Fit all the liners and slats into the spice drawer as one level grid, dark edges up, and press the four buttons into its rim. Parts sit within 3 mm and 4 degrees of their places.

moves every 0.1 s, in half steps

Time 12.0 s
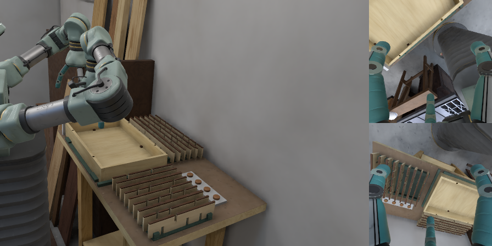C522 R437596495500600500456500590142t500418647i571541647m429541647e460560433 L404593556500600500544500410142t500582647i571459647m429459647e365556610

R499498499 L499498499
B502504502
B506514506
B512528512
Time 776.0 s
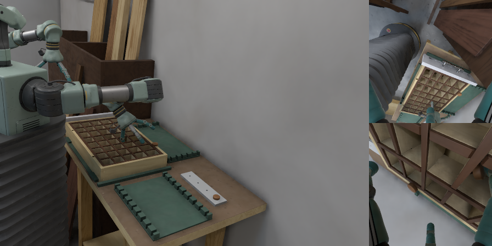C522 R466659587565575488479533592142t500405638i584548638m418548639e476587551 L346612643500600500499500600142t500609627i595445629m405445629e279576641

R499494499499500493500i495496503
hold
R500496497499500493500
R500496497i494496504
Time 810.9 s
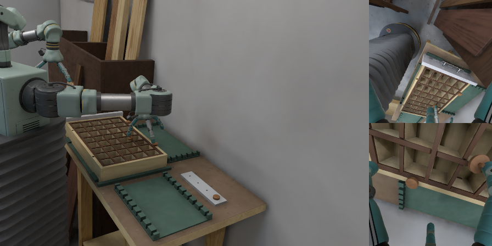C522 R474653589521598498467509594142t500405638i581548639m418548639e486590525 L346612643500600500499500600142t500609627i595445629m405445629e279576641

hold
R500502497i498499501
R503502497
R504500496
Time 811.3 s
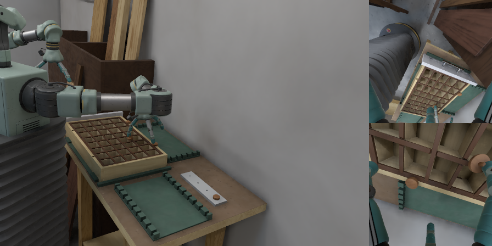C522 R474653589521598498467509594142t500405638i582547639m418548639e486590525 L346612643500600500499500600142t500609627i595445629m405445629e279576641

R507500493i497499501
R508500491
R510500487i497498501
R508500486
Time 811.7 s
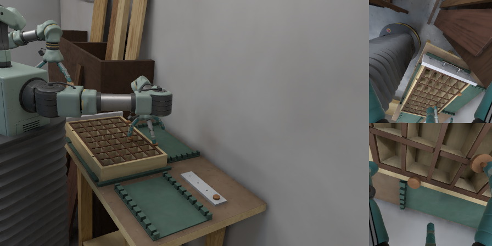C522 R475653589521598498467509594142t500405638i583549638m418548639e486590524 L346612643500600500499500600142t500609627i595445629m405445629e279576641

R510498484499500499500
R507498484i497495503
R507500487i496493504
R506502489i495492505
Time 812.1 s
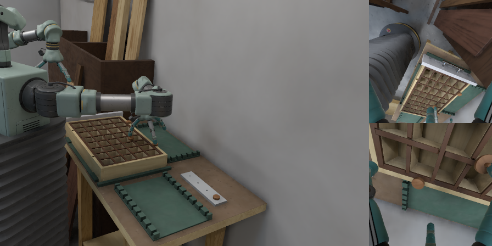C522 R476653587520598498468509594142t500405638i585552635m418548639e487590521 L346612643500600500499500600142t500609627i595445629m405445629e279576641

Ri494491506
Ri494490506
Ri493488507
R501504493i492487508
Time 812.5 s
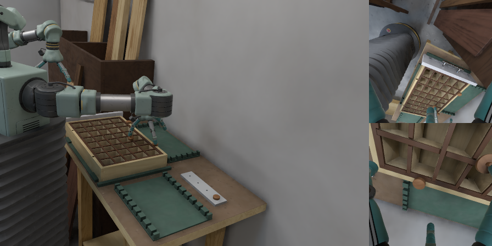C522 R477652587520598498468509594142t500405638i586552635m418548639e487590521 L346612643500600500499500600142t500609627i595445629m405445629e279576641

Ri491487508
Ri489487509
Ri488486509
Ri487486509
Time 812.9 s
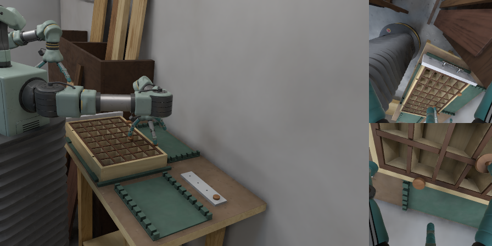C522 R476652587520598498468508594142t500405638i587551635m418548639e487590521 L346612643500600500499500600142t500609627i595445629m405445629e279576641

R503504494i487485509
R501506496i487485509
R500506497i486484510
R499506501
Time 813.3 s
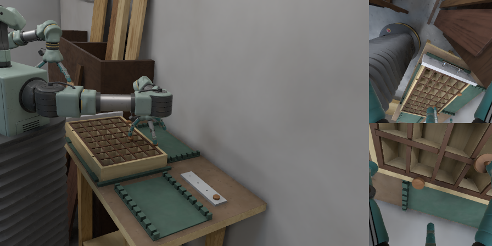C522 R476652587519598498468508594142t500405638i585550636m418548639e487590521 L346612643500600500499500600142t500609627i595445629m405445629e279576641

R499506504i486484510
R497506506i486484509
R497506506
R497508503
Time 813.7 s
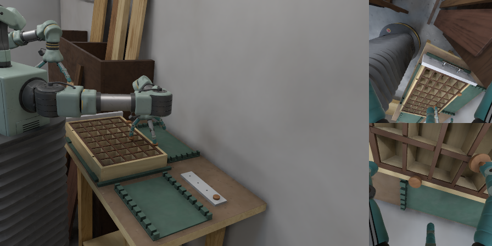C522 R476652589519598498468508595142t500405638i579545640m418548639e486590523 L346612643500600500499500600142t500609627i595445629m405445629e279576641

R497508500i492488505
R500508497i493490504
Ri494492504
Ri495493503
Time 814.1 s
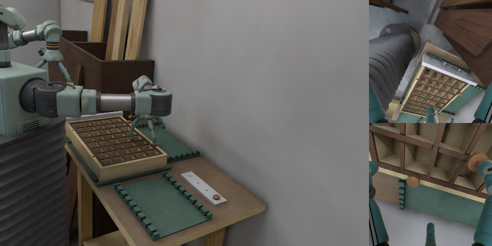C522 R475653590519598498468508594142t500405638i578543641m418548639e486590524 L346612643500600500499500600142t500609627i595445629m405445629e279576641

Ri496494503
Ri496495503
Ri497496502
Ri498496502
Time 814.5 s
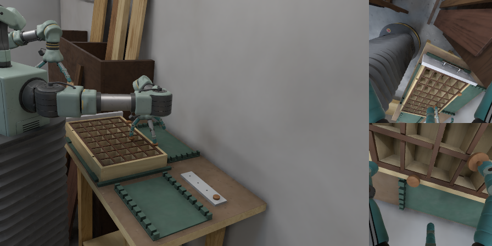C522 R475653590519598498468508594142t500405638i579544641m418548639e486590524 L346612643500600500499500600142t500609627i595445629m405445629e279576641

Ri498497502
R500506494i499498501
R501504493
R503502492i499499501
